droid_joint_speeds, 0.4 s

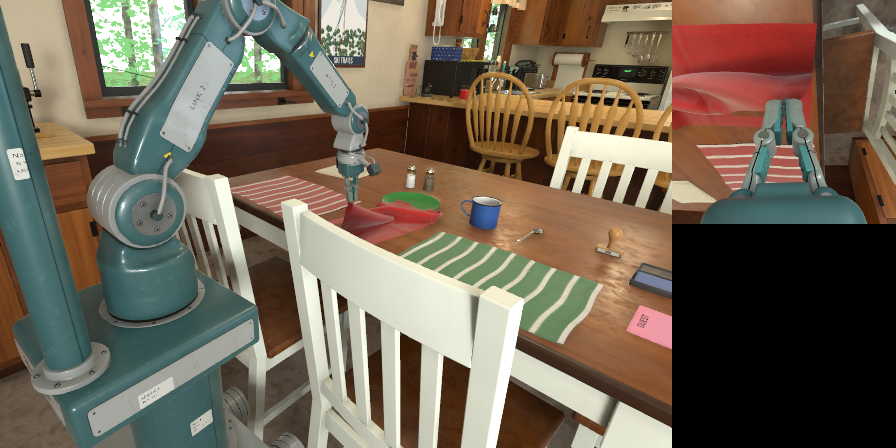R joints 93 29 103 0 42 99, -5 -522 898, 0 -10 -99, 22 97 -10, 2. Base. Camera -585 248 1232, 58 -71 -39, -77 -64 3

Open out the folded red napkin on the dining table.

[0.35, 0.00, 0.06, -0.01, -0.06, -0.33, 0.93, 0.000, 0.000, 0.000]
